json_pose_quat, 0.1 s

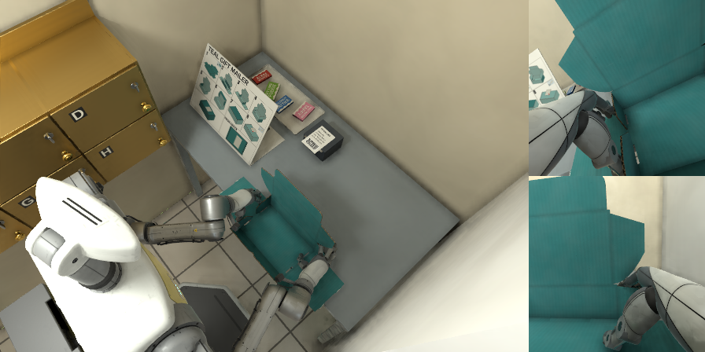R 540 -121 836, 42 60 -68, 90 -22 36, 90, tips 12 12 135, 23 111 135, 6 124 134, -13 131 125. L 463 124 852, 5 -9 -99, -99 -16 -3, 94, tips 10 1 135, 24 -107 136, 7 -111 135, -11 -109 131. Base. Camera 184 -332 2146, 29 37 -89, 76 -64 -2
{"right": {"position": [0.540, -0.121, 0.836], "rotation": [0.089, -0.677, -0.617, -0.392], "gripper": 0.090, "thumb": [0.012, 0.012, 0.135], "index": [0.023, 0.111, 0.135], "middle": [0.006, 0.124, 0.134], "ring": [-0.013, 0.131, 0.125]}, "left": {"position": [0.463, 0.124, 0.852], "rotation": [0.020, 0.761, -0.647, 0.048], "gripper": 0.094, "thumb": [0.010, 0.001, 0.135], "index": [0.024, -0.107, 0.136], "middle": [0.007, -0.111, 0.135], "ring": [-0.011, -0.109, 0.131]}, "base": [0.000, 0.000, 0.000]}

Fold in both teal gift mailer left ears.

{"right": {"position": [0.538, -0.121, 0.822], "rotation": [0.082, -0.676, -0.621, -0.389], "gripper": 0.104, "thumb": [0.008, -0.016, 0.130], "index": [0.024, 0.115, 0.133], "ring": [-0.013, 0.132, 0.125]}, "left": {"position": [0.467, 0.101, 0.852], "rotation": [0.024, 0.747, -0.662, 0.048], "gripper": 0.104, "thumb": [0.008, 0.011, 0.131], "index": [0.025, -0.116, 0.132], "middle": [0.007, -0.117, 0.132], "ring": [-0.011, -0.119, 0.128]}}
